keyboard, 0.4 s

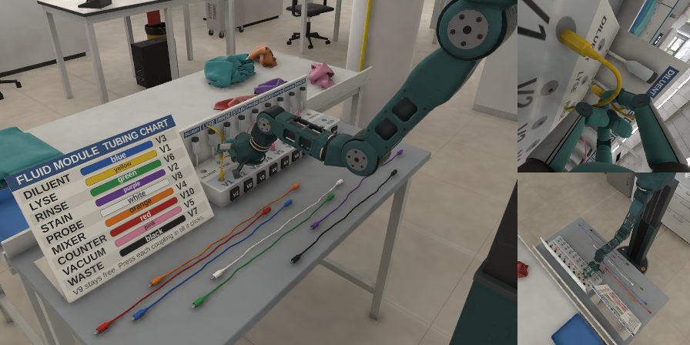R -108 637 1116, -70 40 59, -28 -92 29, 14, tips 0 29 106, 7 4 149, -7 4 149. Base. Camera 1625, 0 54 84, 100 0 0

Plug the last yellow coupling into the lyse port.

> a2 f4 w2 x14
